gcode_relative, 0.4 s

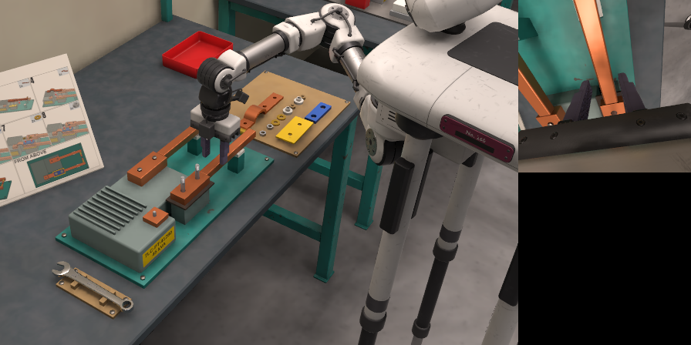R 598 199 967, 0 1 -100, -98 -18 0, 40. Base. Camera -378 1173 2044, 50 -59 -63, -73 -68 5

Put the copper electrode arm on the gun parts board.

G91 G1 X0.4 Y0.2 Z-24.8
